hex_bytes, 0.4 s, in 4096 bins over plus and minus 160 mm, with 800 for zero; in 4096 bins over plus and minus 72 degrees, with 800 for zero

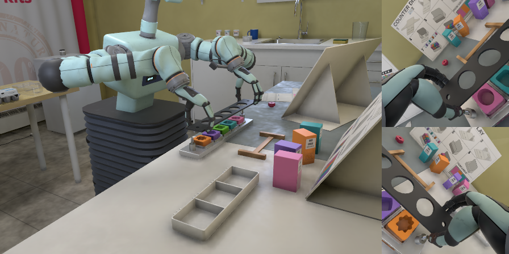R 9 293 832, 0 100 0, 82 0 -58, 49, tips 13 9 104, 20 70 105, 6 70 105. L 183 292 1076, 0 100 0, -81 0 58, 49, tips 13 -8 105, 20 -70 105, 6 -70 105. Base. Camera 384, -2 33 94, 100 5 0

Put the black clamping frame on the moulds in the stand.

8117198EA80080080094F8008008008008008008008008007F78FA8E2800800800941800800800800800800800800800800800800
